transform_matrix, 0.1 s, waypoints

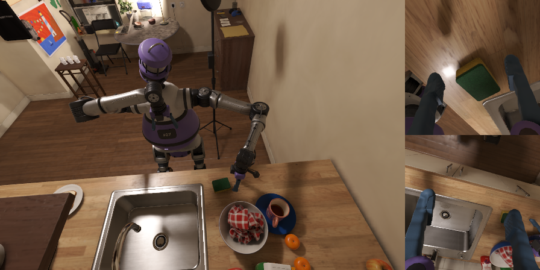R 305 47 335, 0 0 -100, 0 100 0, 100. L 505 383 80, 7 -15 -99, 99 -14 9, 88. Camera 925 241 1004, -63 -1 -78, 6 100 -6
right matrix: -1.000 0.000 0.000 0.305 0.000 1.000 0.000 0.047 0.000 0.000 -1.000 0.335; gripper: 0.100
left matrix: 0.153 0.986 0.066 0.505 0.978 -0.142 -0.153 0.383 -0.142 0.088 -0.986 0.080; gripper: 0.088

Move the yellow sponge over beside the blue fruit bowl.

left matrix: -0.024 0.998 0.050 0.493 0.965 0.036 -0.259 0.354 -0.260 0.042 -0.965 0.080
